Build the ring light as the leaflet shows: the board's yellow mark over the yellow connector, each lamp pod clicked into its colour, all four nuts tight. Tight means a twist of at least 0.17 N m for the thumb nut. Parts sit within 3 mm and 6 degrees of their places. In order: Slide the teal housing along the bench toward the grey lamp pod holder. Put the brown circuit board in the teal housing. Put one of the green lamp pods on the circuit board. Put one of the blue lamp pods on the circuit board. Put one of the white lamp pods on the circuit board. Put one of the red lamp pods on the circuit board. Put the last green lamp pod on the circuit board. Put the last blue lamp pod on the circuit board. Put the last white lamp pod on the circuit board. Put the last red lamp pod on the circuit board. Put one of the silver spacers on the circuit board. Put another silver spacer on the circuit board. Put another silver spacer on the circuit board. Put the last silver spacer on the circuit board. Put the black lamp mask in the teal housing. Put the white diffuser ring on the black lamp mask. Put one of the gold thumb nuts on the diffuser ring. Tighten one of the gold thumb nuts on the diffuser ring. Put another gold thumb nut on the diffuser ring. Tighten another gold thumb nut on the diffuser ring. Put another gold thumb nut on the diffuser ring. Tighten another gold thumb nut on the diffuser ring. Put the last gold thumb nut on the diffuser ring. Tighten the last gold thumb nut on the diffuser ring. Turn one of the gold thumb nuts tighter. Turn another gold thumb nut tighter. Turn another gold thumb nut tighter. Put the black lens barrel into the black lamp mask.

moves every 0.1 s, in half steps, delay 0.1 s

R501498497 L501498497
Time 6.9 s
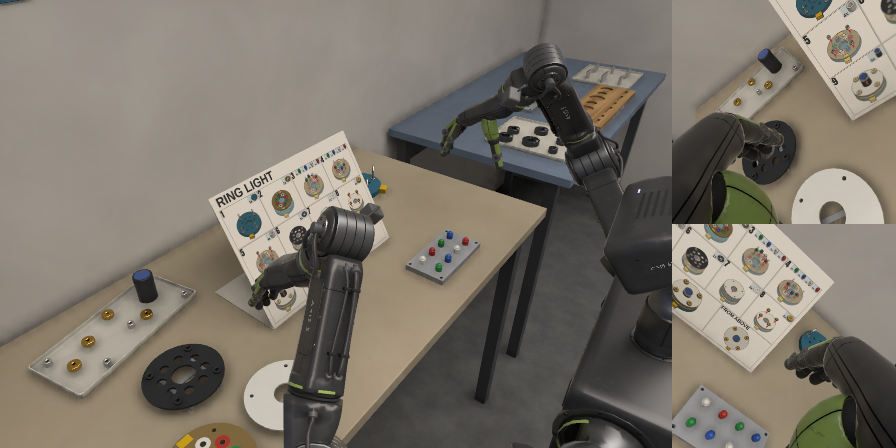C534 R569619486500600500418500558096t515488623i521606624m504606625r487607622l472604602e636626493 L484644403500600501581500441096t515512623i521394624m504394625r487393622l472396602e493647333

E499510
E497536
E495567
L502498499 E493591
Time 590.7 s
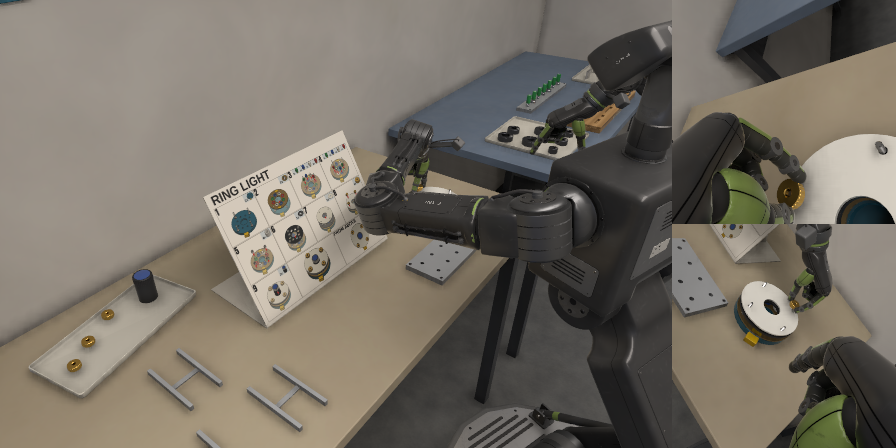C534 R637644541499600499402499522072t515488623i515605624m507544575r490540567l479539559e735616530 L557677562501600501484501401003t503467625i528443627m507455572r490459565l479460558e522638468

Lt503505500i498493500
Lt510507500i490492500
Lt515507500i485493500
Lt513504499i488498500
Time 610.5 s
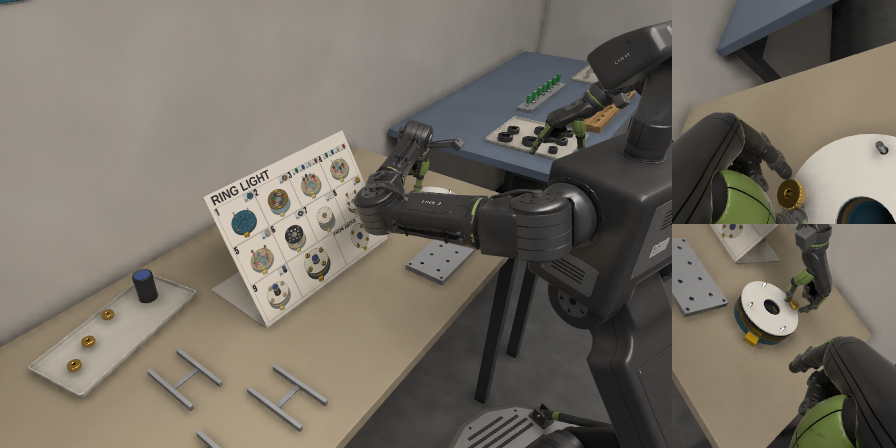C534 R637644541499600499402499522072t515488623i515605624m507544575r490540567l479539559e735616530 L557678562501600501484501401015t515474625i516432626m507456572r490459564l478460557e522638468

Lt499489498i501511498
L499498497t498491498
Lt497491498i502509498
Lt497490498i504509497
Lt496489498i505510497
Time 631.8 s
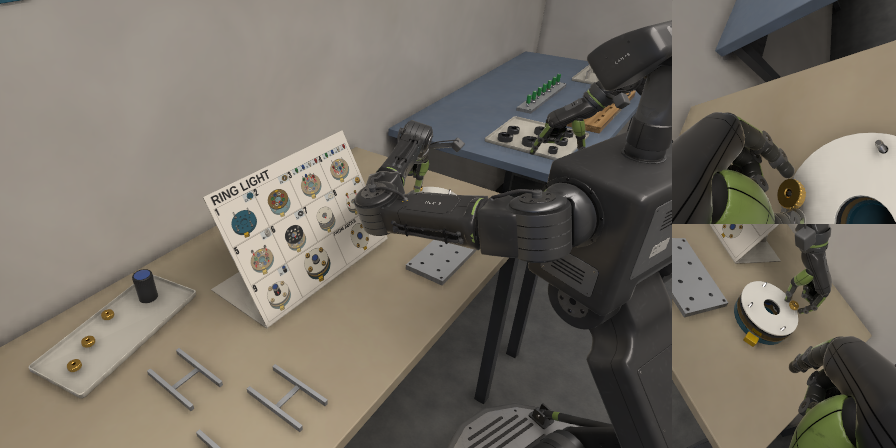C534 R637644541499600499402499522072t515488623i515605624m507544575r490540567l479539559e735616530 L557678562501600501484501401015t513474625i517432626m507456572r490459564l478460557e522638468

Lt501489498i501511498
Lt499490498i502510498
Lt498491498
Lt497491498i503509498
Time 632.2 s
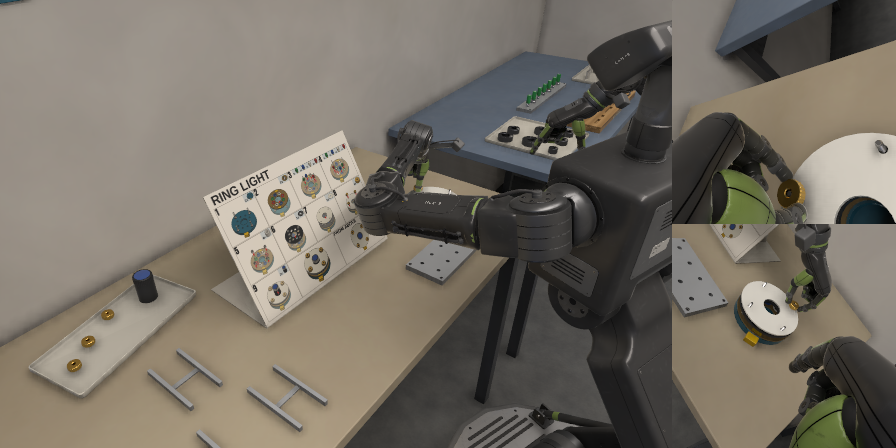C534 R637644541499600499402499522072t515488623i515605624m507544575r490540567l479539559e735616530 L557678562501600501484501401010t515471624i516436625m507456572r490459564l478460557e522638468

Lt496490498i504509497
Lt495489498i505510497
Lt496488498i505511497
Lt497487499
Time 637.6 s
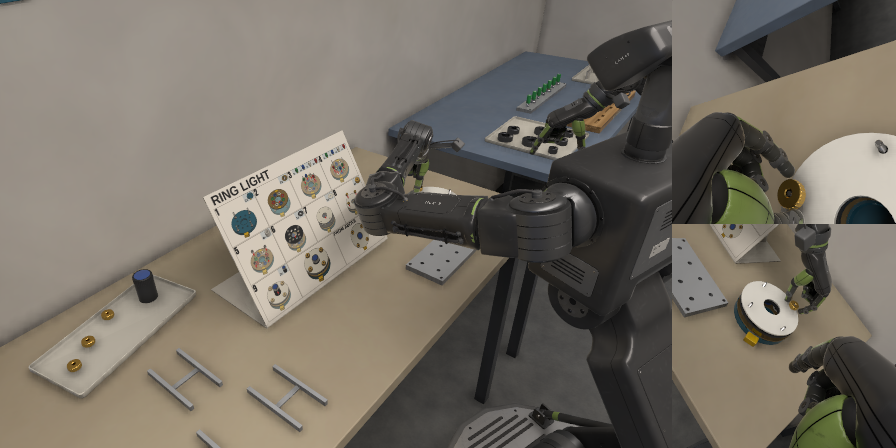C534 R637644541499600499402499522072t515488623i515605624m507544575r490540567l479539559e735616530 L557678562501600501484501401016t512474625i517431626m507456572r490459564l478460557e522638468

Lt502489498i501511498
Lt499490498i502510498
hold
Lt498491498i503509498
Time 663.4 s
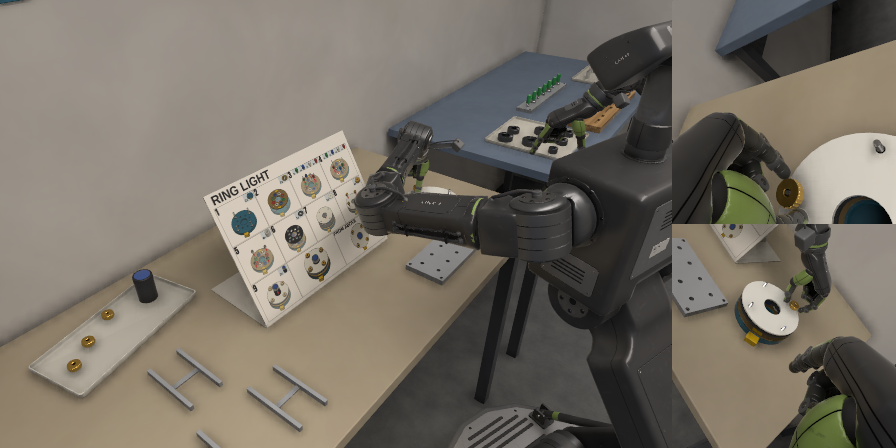C534 R637644541499600499402499522072t515488623i515605624m507544575r490540567l479539559e735616530 L557678562501600501484501401017t515475624i515431626m506457574r490459566l479461559e522638468

hold
Lt500495500i500506500
hold
Lt500495500i500506500
Lt500496500i500501499
Lt500498500i500505499
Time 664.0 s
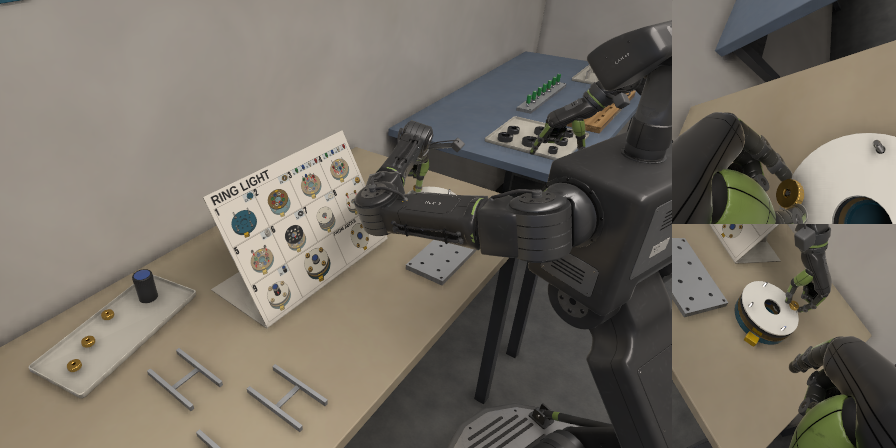C534 R637644541499600499402499522072t515488623i515605624m507544575r490540567l479539559e735616530 L557678562501600501484501401011t515471625i515435626m506456574r490459566l479461559e522638468

Lt500494498i501509497m500500498r500500498l500500499
Lt501494498m500500497r500500497l500500497
Lt501493498i502510498m500500497
Lm500500497r500500497l501500498
Li501509498m500500497r500500497l501499498
Lm500500497l500499498
Lm500500497r500500497l500500498
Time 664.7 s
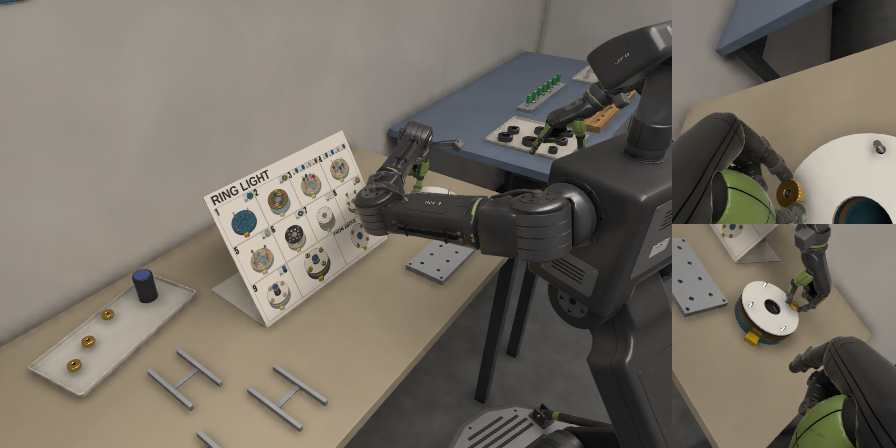C534 R637644541499600499402499522072t515488623i515605624m507544575r490540567l479539559e735616530 L557678562501600501484501401010t515470624i515436626m506456569r490459561l479460555e522638468

Lm500500497l500500498
hold
Lm500500497r500499498l500499499
hold
hold
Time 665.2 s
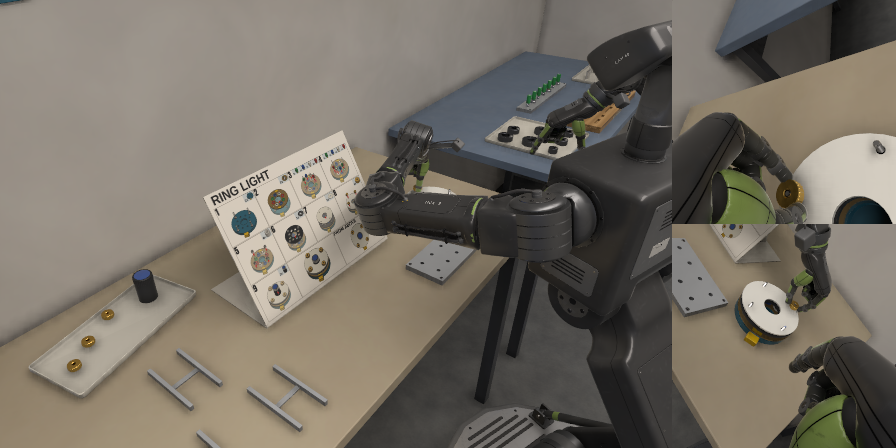C534 R637644541499600499402499522072t515488623i515605624m507544575r490540567l479539559e735616530 L557678562501600501484501401010t515470624i515436626m506456565r490459558l479459553e522638468

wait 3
Lt501495499i501505499m500500501r500500501l500500501
Lt500503500i500497500m500500502r500500502l500500502
Lt500505500i500495500m500500503r500501503
Lm500500503l501501502
Lr500500502
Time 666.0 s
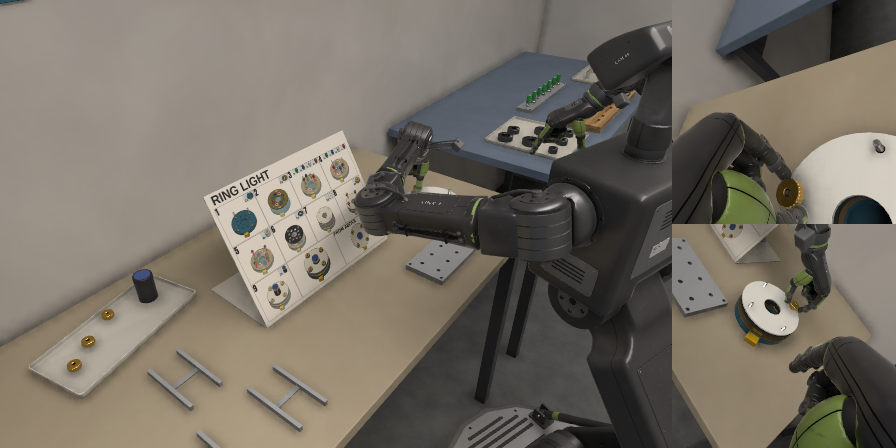C534 R637644541499600499402499522072t515488623i515605624m507544575r490540567l479539559e735616530 L557678562501600501484501401015t515474624i515432626m506456567r490459560l478459554e522638468

Lm500500502r500500502l500500502
Lt500499500i500501500m500500502
Lt500496500i500504500l500500501
Lt501491499i501509499r500500501
L499496497t501489498i501512498m500500501l501500501
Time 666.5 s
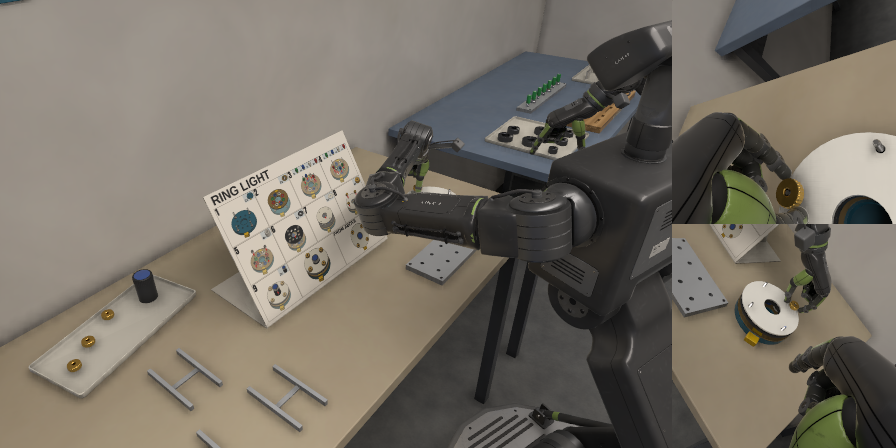C534 R637644541499600499402499522072t515488623i515605624m507544575r490540567l479539559e735616530 L557678562501600501484501401013t515473624i515433626m506456570r490459563l478460557e522638468

Lt498491498i501511498
Li502510498m500500501r500500501l500500501
Lt497491498i503510497
Lt496491498i504510497
Lt495490498i504511497m500500501
Lt495489498i505511497
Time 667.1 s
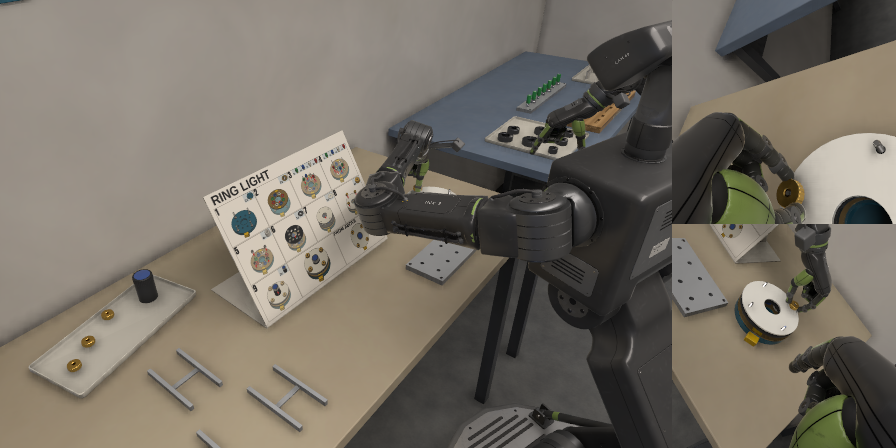C534 R637644541499600499402499522072t515488623i515605624m507544575r490540567l479539559e735616530 L557678562501600501484501401009t514470624i518436626m506456571r490459564l479460558e522638468

Lt495488498i504512497
Lt496487498i503511497
Lt496487498i501510498
Lt492496499i503501500
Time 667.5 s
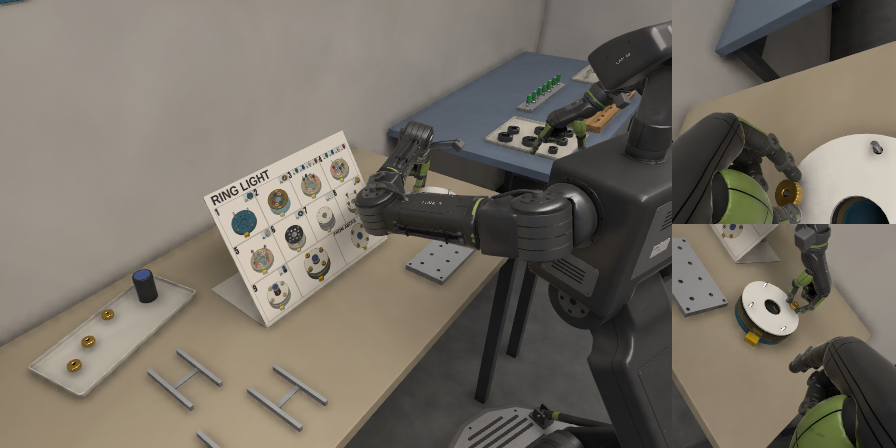C534 R638644541498600499402499522072t515488623i515605624m507544575r490540567l479539559e735616530 L558678561501600501484501401005t509468625i525441625m506456571r490459564l479460558e522638468

Lt491499499i505497501
Lt491500499i505495501
Lt497502499i501494500
Lt505506500i494493500
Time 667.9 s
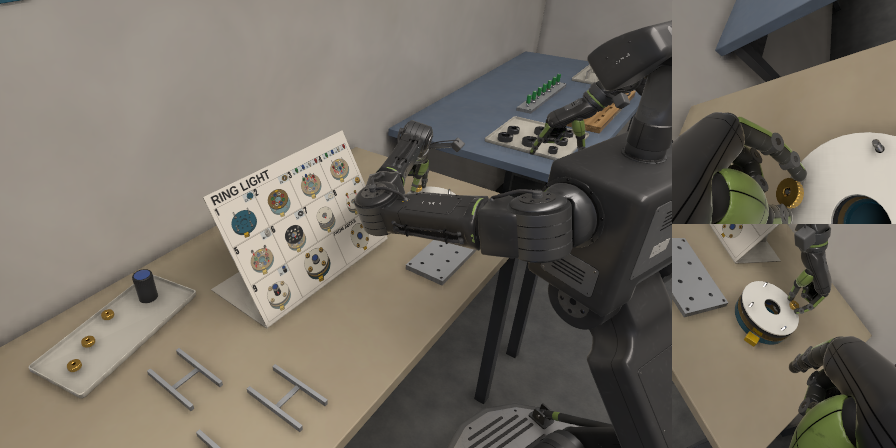C534 R637644541499600499402499522072t515488623i515605624m507544575r490540567l479539559e735616530 L557678562501600501484501401004t500467625i530441626m506456571r490459564l479460558e522638468

Lt512508500i488493500
Lt514506500i487495500
Lt510501500i491500500
Lt505495499i496505499
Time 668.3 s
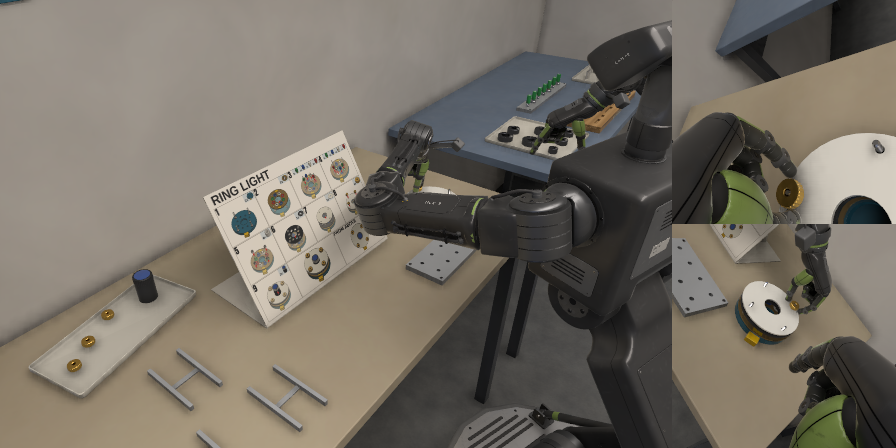C534 R637644541499600499402499522072t515488623i515605624m507544575r490540567l479539559e735616530 L557678562501600501484501401015t510474625i519432626m506456571r490459564l479460558e522638468

Lt502490498i500510498
Lt501489498i501511498
Lt499492498i502510498
Lt498492498
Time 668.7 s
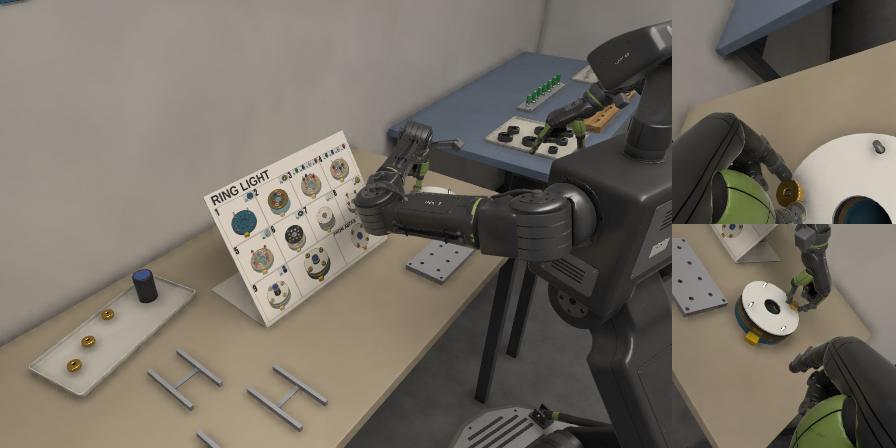C534 R637644541499600499402499522072t515488623i515605624m507544575r490540567l479539559e735616530 L557678562501600501484501401009t515470624i516435626m506456571r490459564l479460558e522638468

Lt497491498i504510498
Lt496491498i505511497
Lt495490498i505512497
Lt495489498i504512497
Lt495488499i502511498
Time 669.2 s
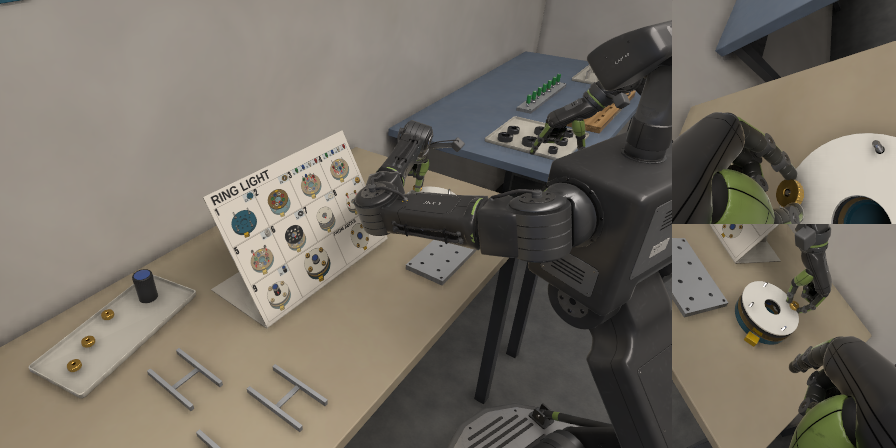C534 R637644541499600499402499522072t515488623i515605624m507544575r490540567l479539559e735616530 L558678562501600501484501401007t512469624i522438626m506456571r490459564l479460558e522638468

Lt496488498i502510498
Lt496488498i500509498
Lt496493498i501503499
Lt492498499i503497501
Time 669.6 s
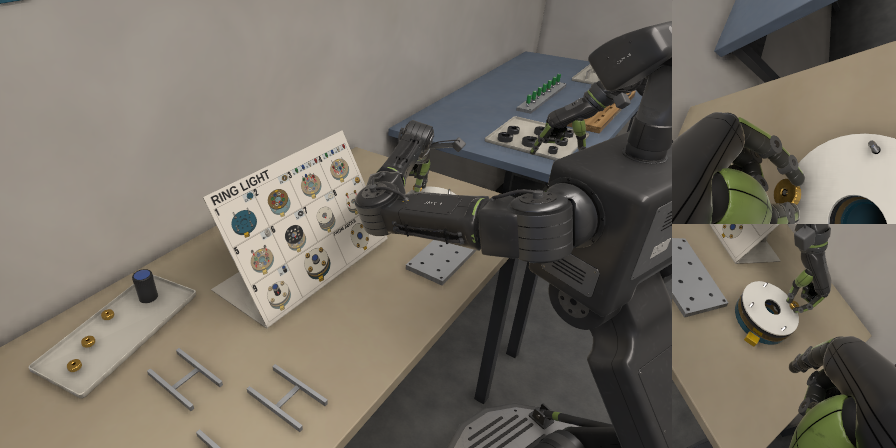C534 R637644541498600499402499522072t515488623i515605624m507544575r490540567l479539559e735616530 L558678561501600501484501401002t508467625i526445625m506456571r490459564l479460558e522638468

Lt491500499i505494501
Lt494502499i502493501
Lt503506499i496492500
Lt511508500i490492500
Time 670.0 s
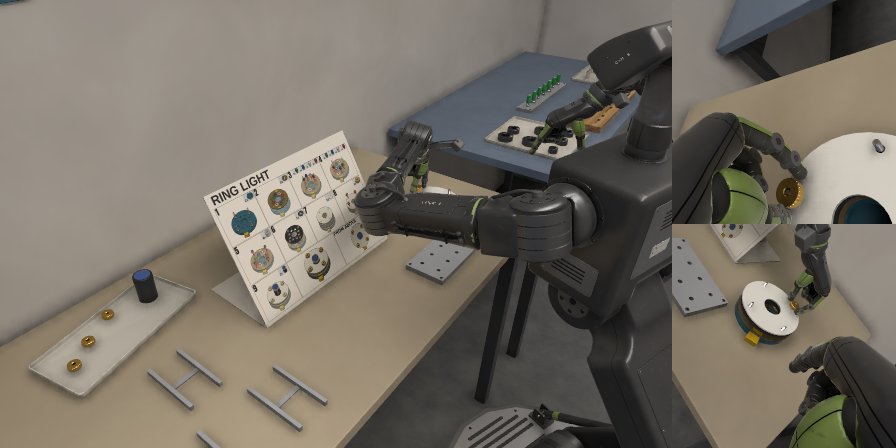C534 R637645541499600499402499522072t515488623i515605624m507544575r490540567l479539559e735616530 L557678562501600501484501401004t499467625i530439626m506456571r490459564l479460558e522638468

Lt514506500i487494500
Lt499499500i501501500
Lt501500500i498500500m500500502r500500501
Lt505502500i496499499m500500503r500500502l500501501
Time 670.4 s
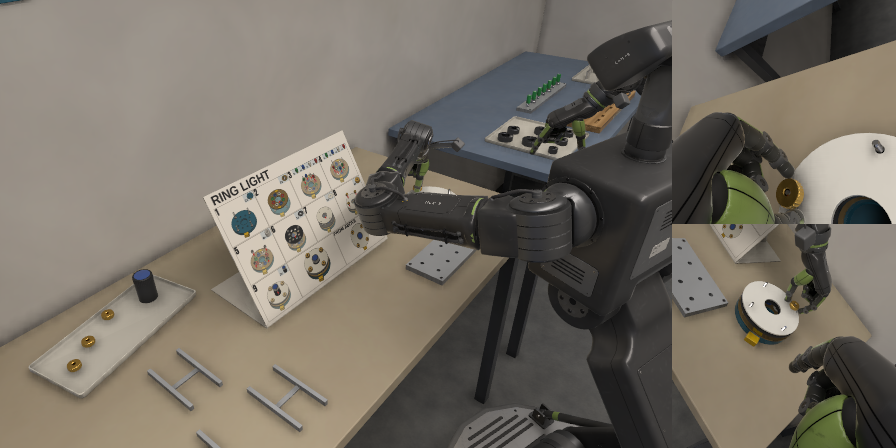C534 R637644541499600499402499522072t515488623i515605624m507544575r490540567l479539559e735616530 L557678562501600501484501401015t510474625i520432626m506456571r490459564l479460558e522638468

Lt508503500
Lt505493500i496504500l500501502
Lt501493500i498504500
Lt500494500i499505500
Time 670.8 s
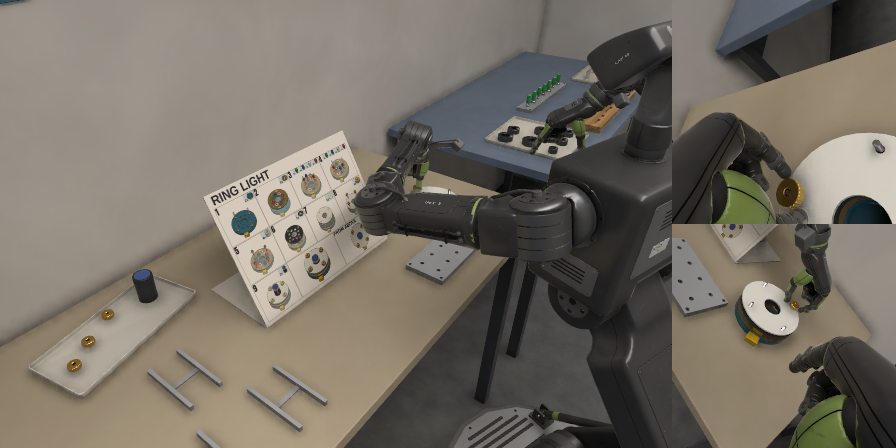C534 R637644541499600499402499522072t515488623i515605624m507544575r490540567l479539559e735616530 L557678562501600501484501401015t515474625i516432625m506456574r490460566l478461559e522638468

Lt500498499i500503499
Lt502483494i503518494m500500498r500500498l501500498
Lt504469487i506531487m500500497r500500497
L499498497t505460479i508539479m500500497l501500497
Lt504461480m500500497r500500497l501500497
Lm500500497r500500497
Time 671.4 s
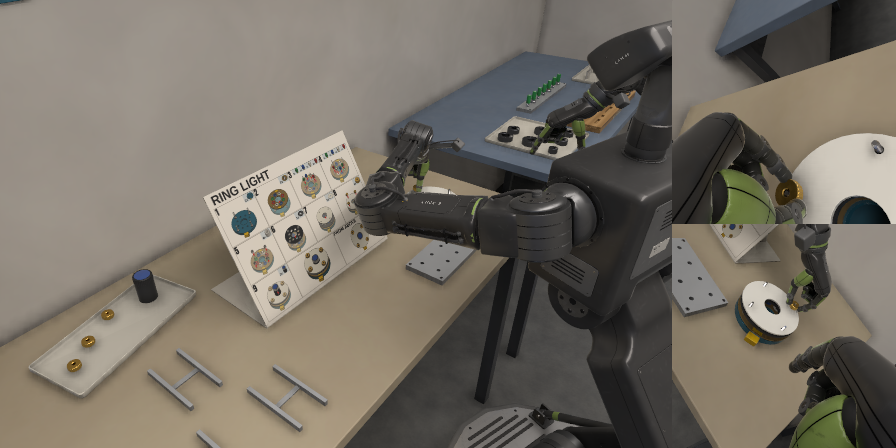C534 R637644541499600499402499522072t515488623i515605624m507544575r490540567l479539559e735616530 L558678562501600501484501401006t516467624i515436625m506456572r490460564l479461558e522638468

Lm500500497r500500497l500500498
Lm500500497r500500497l500500498
hold
Lm500500497r500499497l500499498
hold
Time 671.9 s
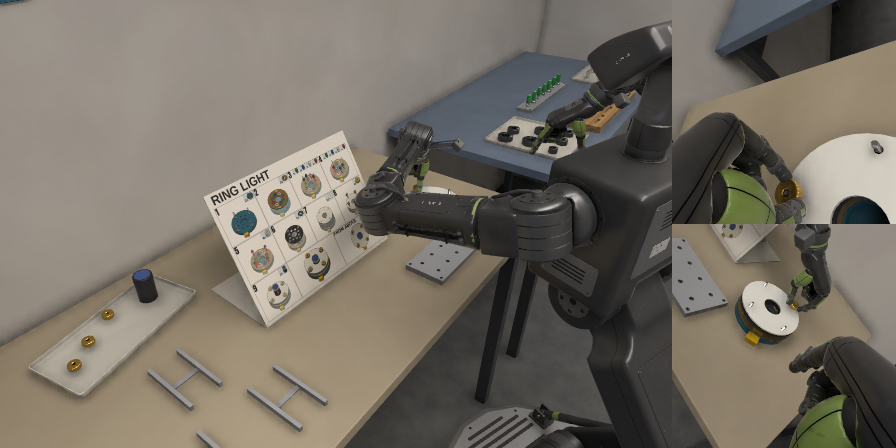C534 R637644541499600499402499522072t515488623i515605624m507544575r490540567l479539559e735616530 L558678562501600501484501401006t516467624i515436625m507456567r490460559l479461554e522638468

Lm500500497l500499498
Lr499499498
hold
Lm500499499l500499499
L499498497
Lr500498499
hold
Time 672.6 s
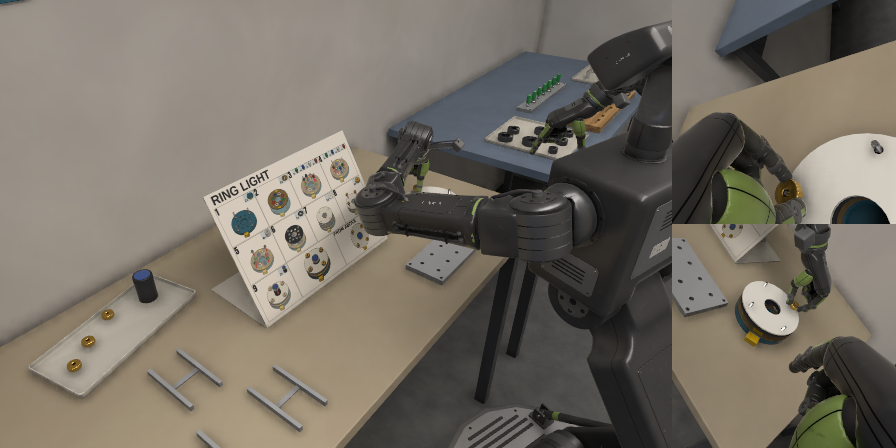C534 R637644541499600499402499522072t515488623i515605624m507544575r490540567l479539559e735616530 L558678562501600501484501401006t516467624i515436625m507455563r490458556l478459551e522638468

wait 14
L499496497500502500500
L499496497500506500500
L499498497500508500500
L499498497500508500500
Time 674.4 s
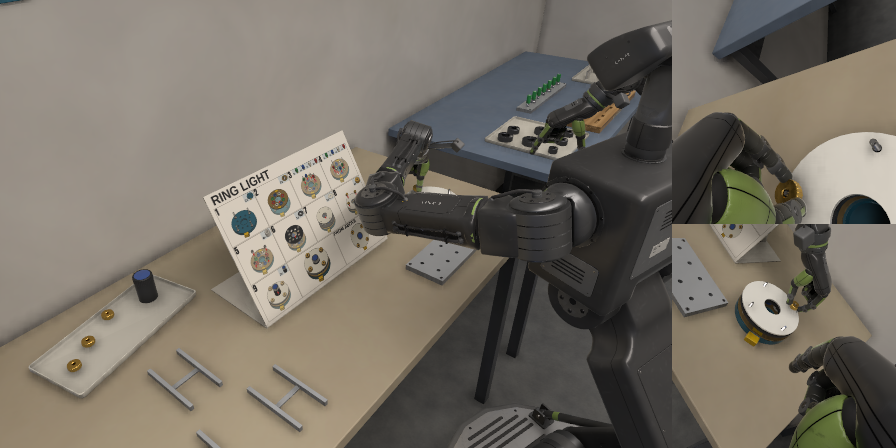C534 R637644541499600499402499522072t515488623i515605624m507544575r490540567l479539559e735616530 L558678562501600501481501402006t516467624i515436625m507455563r490457556l478459551e522638468

L499496497500508500500
L499496497500508500500
L499498497500508500500
L499498497500508500500
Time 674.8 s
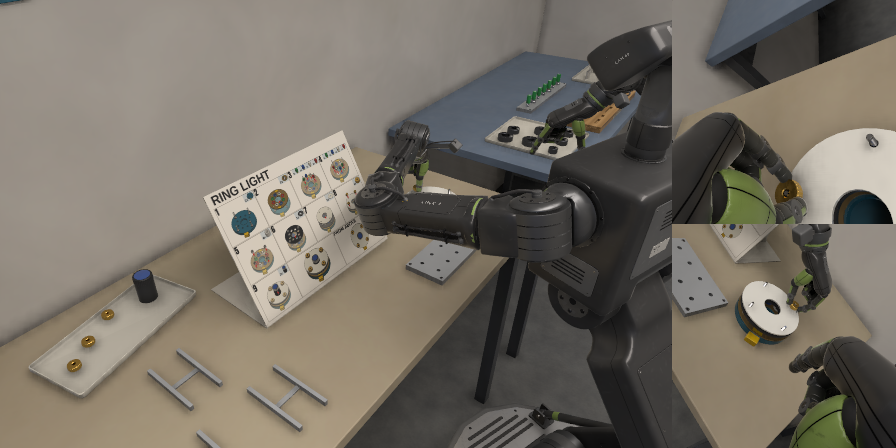C534 R637644541499600499402499522072t515488623i515605624m507544575r490540567l479539559e735616530 L557678562501600500476501403006t517467624i515436625m507455563r490457556l478459551e522638468

L499496497500508500500
L499496497500508500500
L499498497500508500500
L499498497501508498500
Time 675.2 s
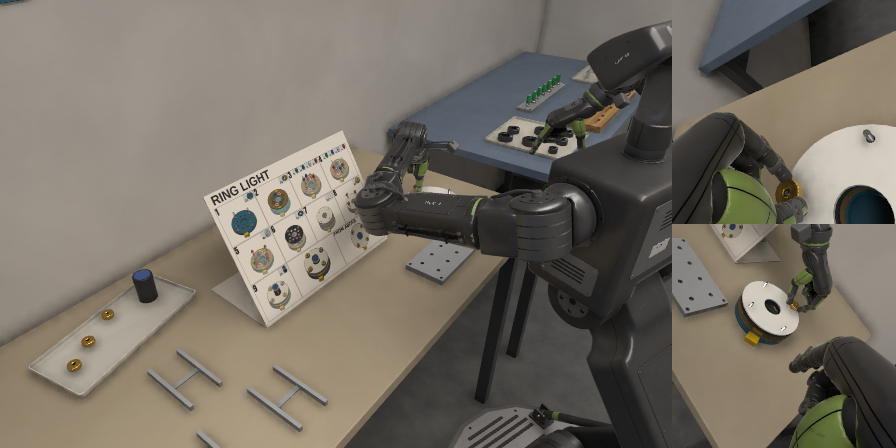C534 R637644541499600499402499522072t515488623i515605624m507544575r490540567l479539559e735616530 L557678562500600500470500405006t518467624i515436625m507455563r490457556l478459551e522638468

L499496497501508498500
L501496498500508500500
L501498498500508500500
L501496498500508500500
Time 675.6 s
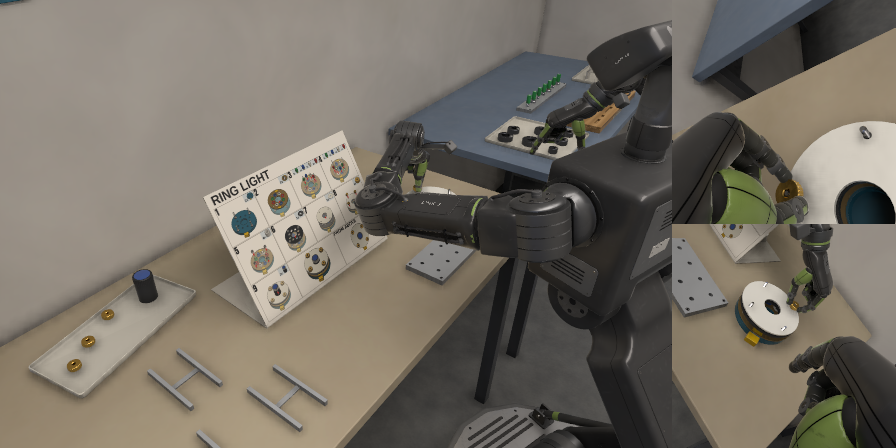C534 R637644541499600499402499522072t515488623i515605624m507544575r490540567l479539559e735616530 L557678562501600500465501406006t519467624i515436625m507455563r490457556l478459551e522638468

L502496497500508500500t500463480
L502498497500508500500
L499498497500506500500
L501496498500506500500
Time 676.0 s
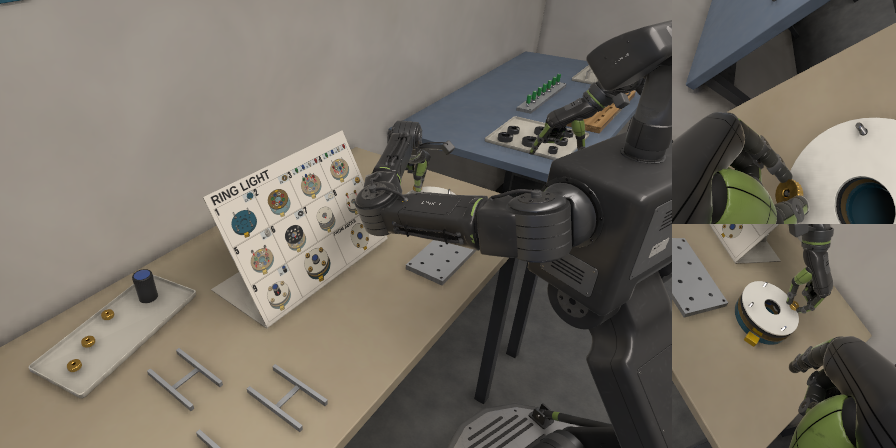C534 R637644541499600499402499522072t515488623i515605624m507544575r490540567l479539559e735616530 L557678561501600500460501408006t519466624i515436625m507455563r490457556l478459551e522638469

Lt499463481i508538479
hold
L499496497500504500500
hold
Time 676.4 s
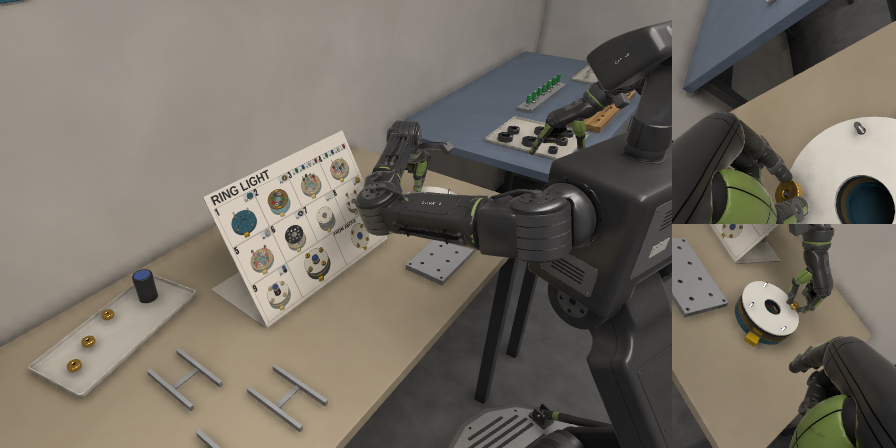C534 R637644541499600499402499522072t515488623i515605624m507544575r490540567l479539559e735616530 L558678561501600500458500409006t519467624i515437625m507455563r490457556l478459551e522638469

L494498498502502501500t502467482i506532482
Li505523486
L494500498500502500500
L498498499500500500500t497510504i498492505m499501511r500503511l500502509
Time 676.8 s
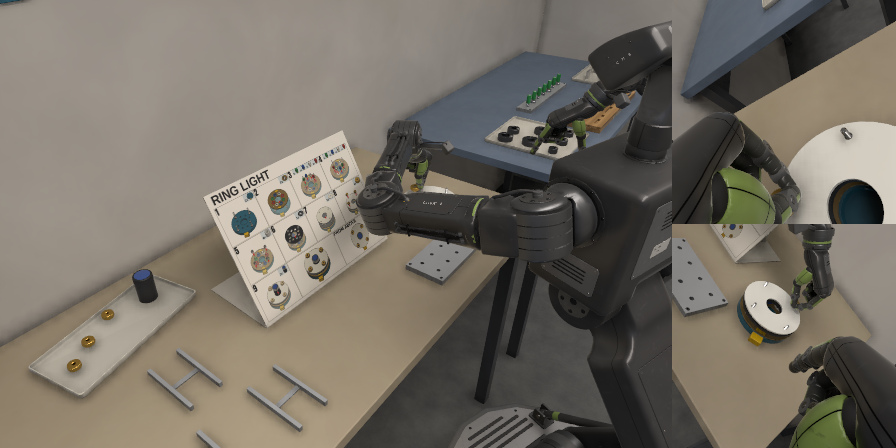C534 R637644541499600499402499522072t515488623i515605624m507544575r490540567l479539559e735616530 L558678561501600501455501411000t518456621i518450621m507455563r490456555l479459551e523638469

hold
Li499494504
Li500502501m500500503
Li501505500
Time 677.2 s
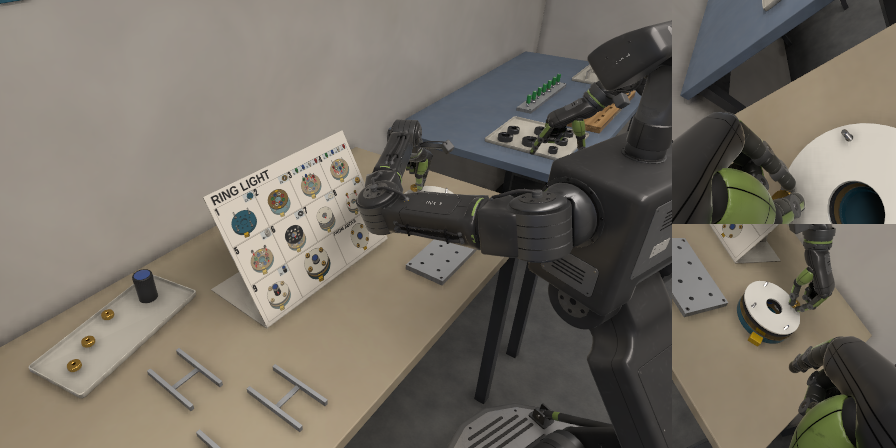C534 R637644541499600499402499522072t515488623i515605624m507544575r490540567l479539559e735616530 L559677562501600501455501410000t517463624i516443626m506456574r490459566l479461560e523638469

Lt498507500i500495500
L498500496t498520500i499478499
Lt497522499i498476498
Lt499514499i499486499
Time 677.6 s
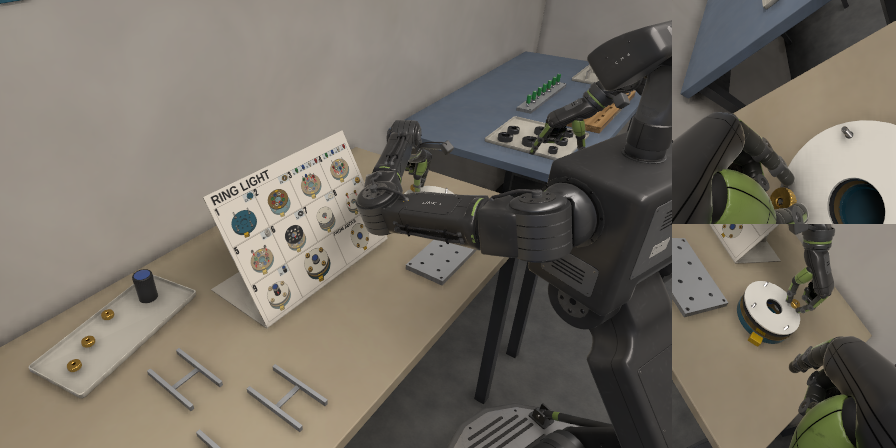C534 R637644541499600499402499522072t515488623i515605624m507544575r490540567l479539559e735616530 L558678561501600501456501410017t515476624i516433626m506457574r490459566l479461560e523638469

Lt500502500
Li500501501
Lt501497501
Lt500498500
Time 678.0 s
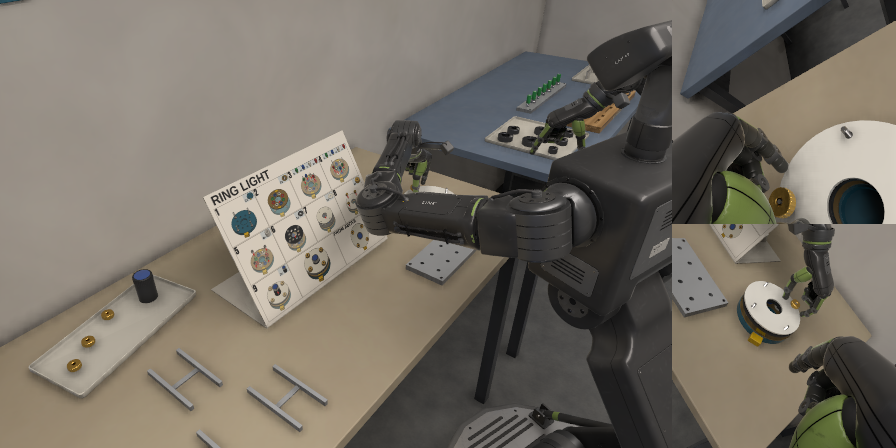C534 R637644541499600499402499522072t515488623i515605624m507544575r490540567l479539559e735616530 L558678561501600501456501410028t515483624i515424625m506457574r490459566l479461560e523638469

hold
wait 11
L499498497500488500500
L499498497500476500500
L499498497500472500500
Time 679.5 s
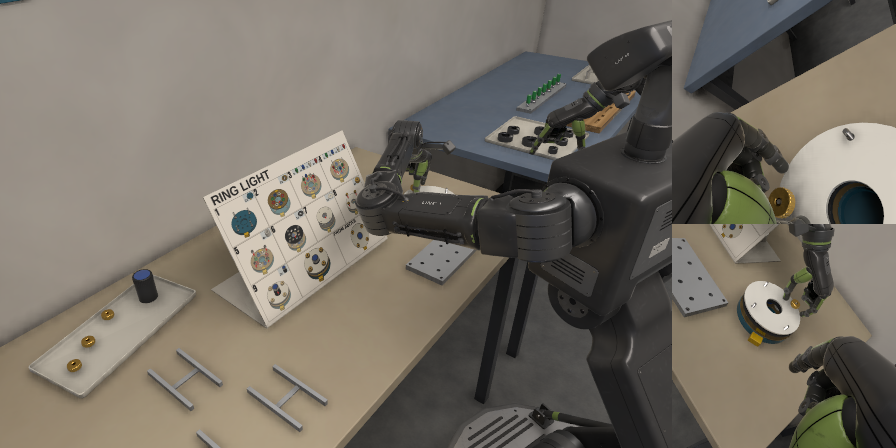C534 R637644541499600499402499522072t515488623i515605624m507544575r490540567l479539559e735616530 L558678561501600500461501408026t515481624i515425625m506457574r490459566l479461560e522638469

L499496497501472498500
L499498497500472500500
L499498497500470500500
L501498498500470500500
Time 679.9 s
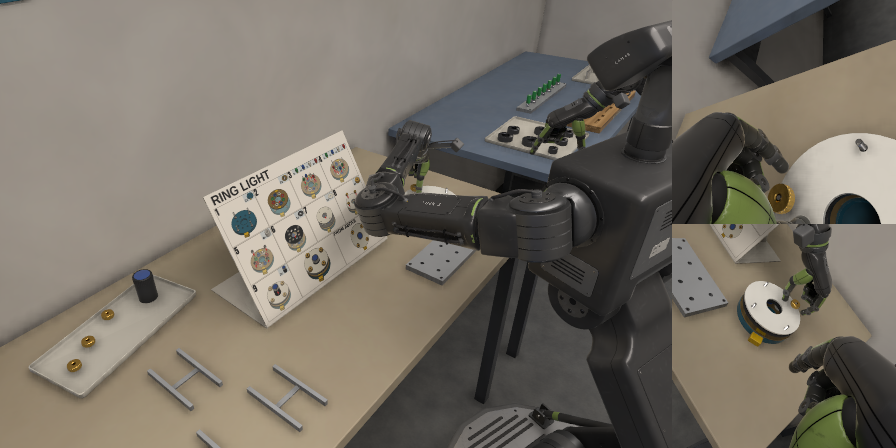C534 R637644541499600499402499522072t515488623i515605624m507544575r490540567l479539559e735616530 L558678562501600501482501402026t515481624i515425625m506457574r490459566l479461560e522638468

L501498498500472500500
L499498497500472500500
L499498497500472500500
L499498497500472500500
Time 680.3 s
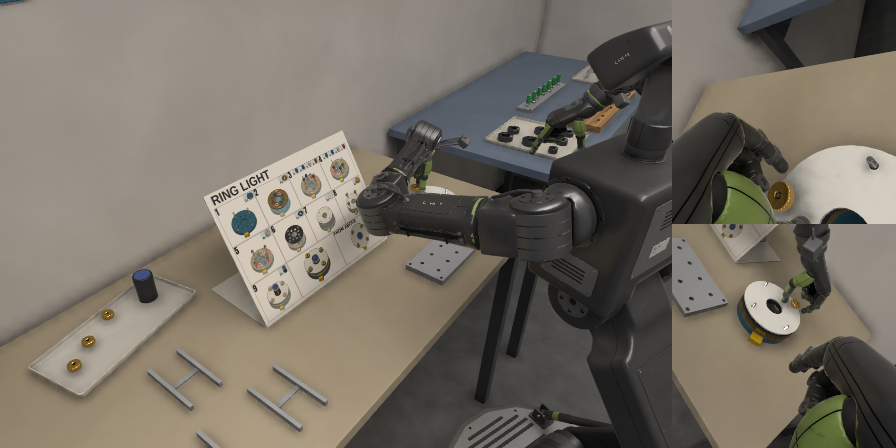C534 R637644541499600499402499522072t515488623i515605624m507544575r490540567l479539559e735616530 L558678562501600501505501400026t515481624i515425625m506457574r490459566l479461560e523639469

L499498497500474500500
L499498497500484500500
hold
hold
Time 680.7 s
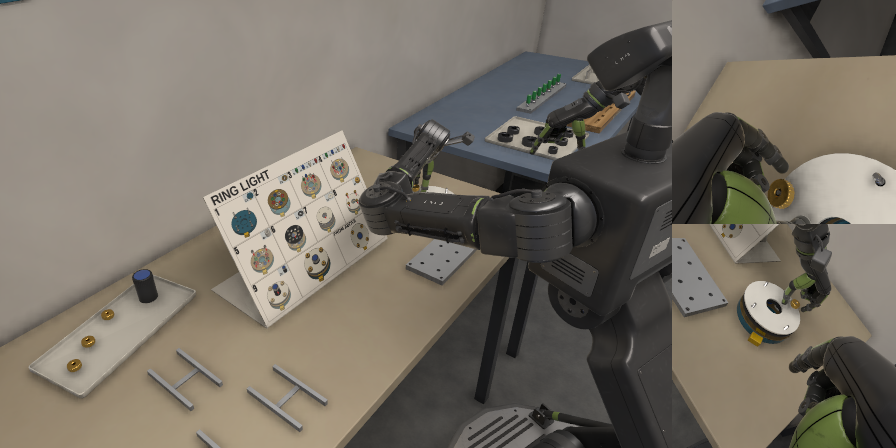C534 R637644541499600499402499522072t515488623i515605624m507544575r490540567l479539559e735616530 L558678562501600501520501402026t515481624i515425625m506457574r490459566l479461560e524639470

Lt500496500i500505500
hold
Lt500496500i500505500
Lt500497500i500505500
Lt500497500i500505500
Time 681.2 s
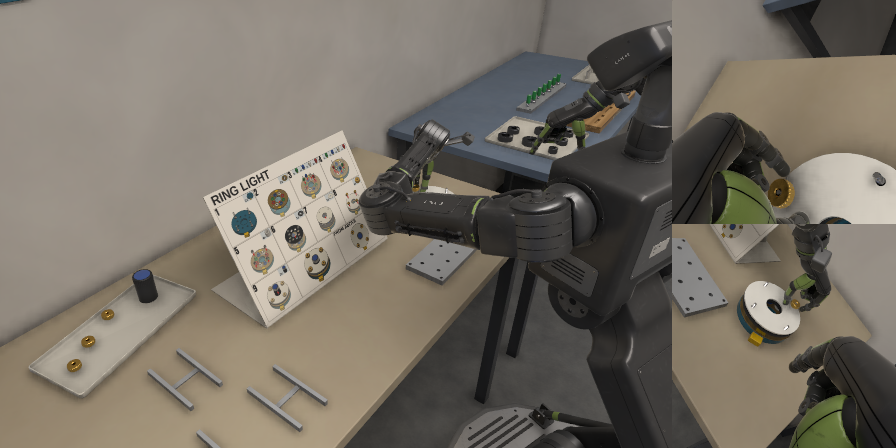C534 R637644541499600499402499522072t515488623i515605624m507544575r490540567l479539559e735616530 L558678562501600501520501402020t515478624i515429625m506457574r490459566l479461560e524639470

Lt500497500i500505500
Lt500496500i500506500
Lt500496500i500501499
Lt500496500i500500499
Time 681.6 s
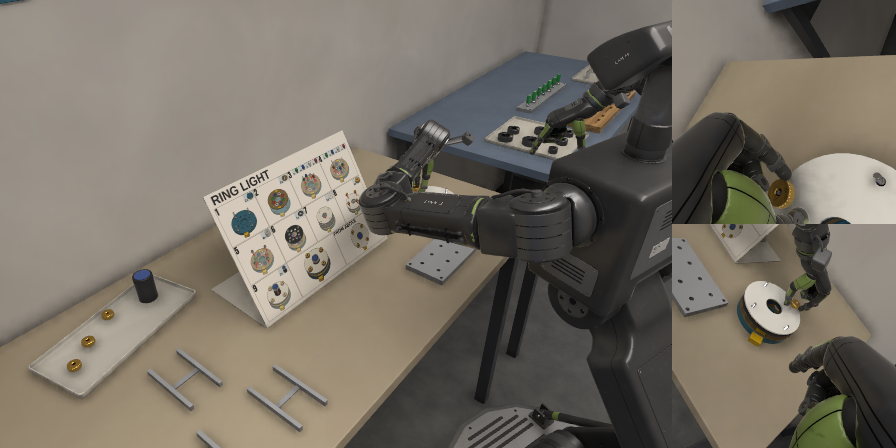C534 R637644541499600499402499522072t515488623i515605624m507544575r490540567l479539559e735616530 L558678562501600501520501402014t515474624i515433626m506457574r490459566l479461560e524639470

Lt500496500
Lt500496500
Lt500496500i500499500
Lt500496500
Lt500496500
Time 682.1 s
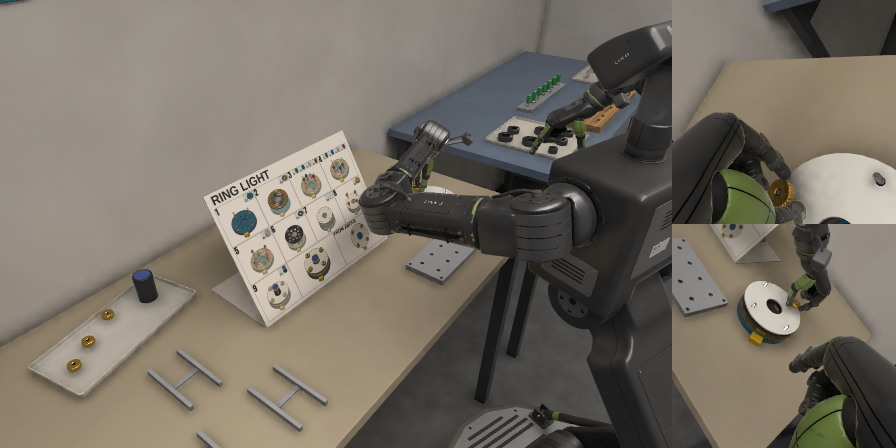C534 R637644541499600499402499522072t515488623i515605624m507544575r490540567l479539559e735616530 L558678562501600501520501402009t515468624i515432625m506457574r490459566l479461560e524639470

Lt500497500
Lt500497500
Lt499497500i499499500
Lt499497500
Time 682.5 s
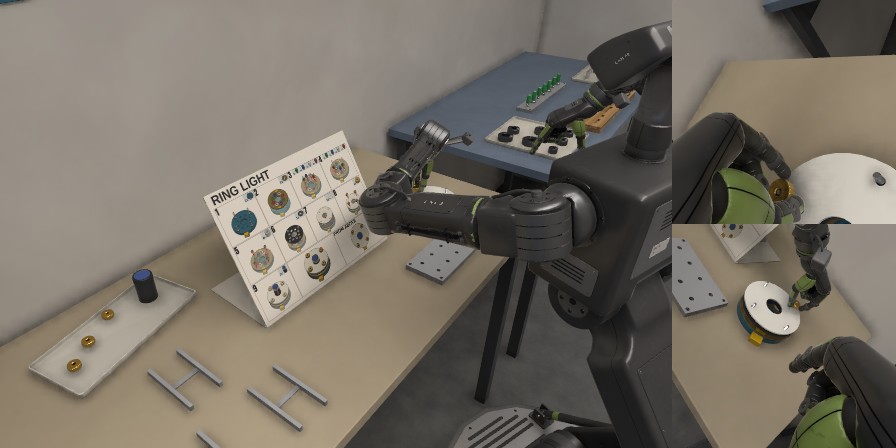C534 R637644541499600499402499522072t515488623i515605624m507544575r490540567l479539559e735616530 L558678562501600501520501402005t515463624i516432625m506457574r490459566l479461560e524639470

Lt500497500
Lt500496500
Lt501495498i501506499
Lt502485494i503516496m500500497r500500497l500500497
Lt502483492i503519494l501500497
